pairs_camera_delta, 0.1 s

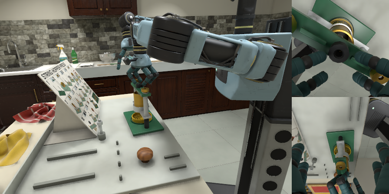R -72 -158 850, 9 99 9, 98 -11 18, 112, tips 18 -66 131, 19 66 131, -19 66 131, -19 -66 131. L -15 -51 725, 4 94 34, -75 -19 64, 37, tips 19 27 111, 19 -27 111, -19 -27 111, -19 27 111. Base. Camera 377, -4 -94 -34

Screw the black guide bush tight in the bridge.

R: position x=+0 y=+0 z=+0 rotation rx=+0.0 ry=+0.0 rz=+0.1 thumb thumb_x=+0 thumb_y=+0 thumb_z=+0 index index_x=+0 index_y=+0 index_z=+0 middle middle_x=+0 middle_y=+0 middle_z=+0 ring ring_x=+0 ring_y=+0 ring_z=+0 | L: position x=-7 y=-1 z=+3 rotation rx=-1.0 ry=-23.5 rz=-8.3 thumb thumb_x=+0 thumb_y=+0 thumb_z=+0 index index_x=+0 index_y=-1 index_z=+0 middle middle_x=+0 middle_y=+0 middle_z=+0 ring ring_x=+0 ring_y=+0 ring_z=+0
